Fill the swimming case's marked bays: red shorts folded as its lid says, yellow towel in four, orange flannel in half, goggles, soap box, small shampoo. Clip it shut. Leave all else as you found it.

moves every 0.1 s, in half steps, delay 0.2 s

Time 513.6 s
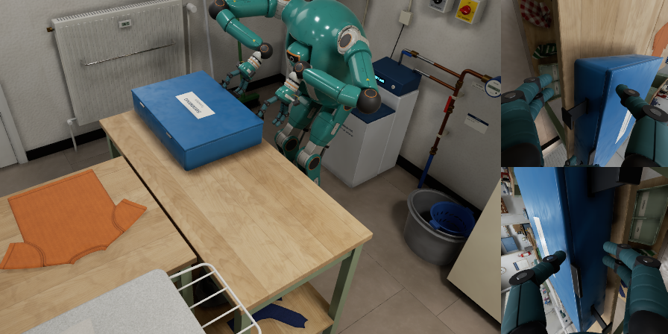C540 R488757693436563456552578535059t500461646i512538647m488538647e473693763 L531758638446576463437435457098t500558645i512443647m488443647e622720614

R476508525t500491500i500509500m500510500 L479506506492500512500t500504500i500496500m500496500
R476510525t500496500i500503500m500503500 L479506506492500512500t500502500i500498500m500498500
R476510523t500490500i500510500m500510500 L479508506494500509500t500503500i500496500m500497500
R478508524502500498500t500484500i500516500m500516500 L481510506494500509500e487518506
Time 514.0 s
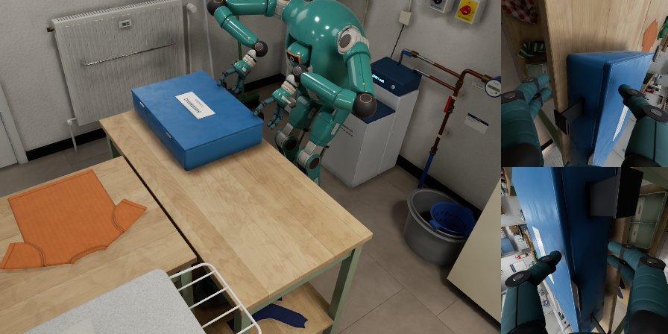C540 R483759698436564456552577536074t500454646i512545647m488545647e471692771 L526759639440569459443427461105t500562645i512440647m488440647e619725616

R477506529t500483500i500516500m500516500 L480506514495500507500e479518508
R475504533t500489499 L480502524e467522510
R476502535t500496499 L477502531e457524512
R478500535 L477504533e456522514
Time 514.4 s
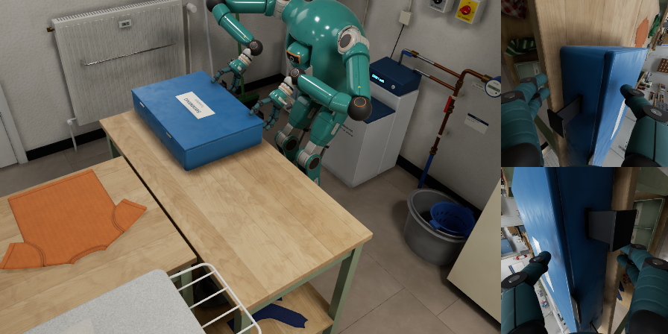C540 R478760705437564457553576537108t500436646i512561647m488562647e469691780 L521760642437564457447423464109t500564645i512437647m488438647e614730617

R477498533 L477500533e455514512
R477500533 L479498532e455502508
R484502523 L488500523e468498504
L496500509e486496501
